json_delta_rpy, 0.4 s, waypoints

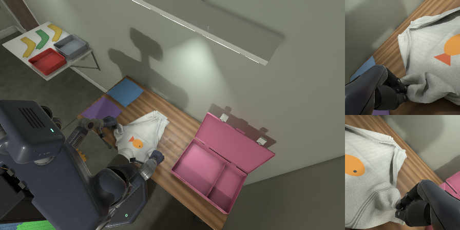R 330 -187 57, 3 0 -100, 98 21 3, 0, tips 15 40 125, 20 54 126, 4 50 127, -13 47 122, -28 49 109. L 332 183 48, 3 0 -100, -98 21 -3, 0, tips 12 -44 124, 22 -52 126, 2 -49 125, -13 -47 122, -28 -49 109. Base. Camera 126 -399 1161, 43 25 -87, 59 -81 6

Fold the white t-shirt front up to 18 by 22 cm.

{"right": {"position": {"x": 0.0, "y": -5.4, "z": -1.3}, "rotation": {"roll": 0.0, "pitch": 0.0, "yaw": -0.5}, "thumb": {"thumb_x": 3.8, "thumb_y": 36.8, "thumb_z": -19.6}, "index": {"index_x": -0.6, "index_y": -22.7, "index_z": -10.3}, "middle": {"middle_x": 1.0, "middle_y": -12.5, "middle_z": -6.9}, "ring": {"ring_x": 0.1, "ring_y": 0.6, "ring_z": -0.4}, "little": {"little_x": 0.3, "little_y": 0.5, "little_z": 0.0}}, "left": {"position": {"x": 0.3, "y": 8.4, "z": -0.4}, "rotation": {"roll": 0.0, "pitch": 0.0, "yaw": 0.5}, "thumb": {"thumb_x": 6.8, "thumb_y": -33.9, "thumb_z": -18.5}, "index": {"index_x": -3.4, "index_y": 22.9, "index_z": -10.7}, "middle": {"middle_x": 2.5, "middle_y": 9.1, "middle_z": -5.2}, "ring": {"ring_x": 0.0, "ring_y": -0.7, "ring_z": 0.0}, "little": {"little_x": 0.1, "little_y": 0.0, "little_z": 0.0}}, "base": {"forward": 0.0, "left": -0.1, "turn_left": 0.0}}
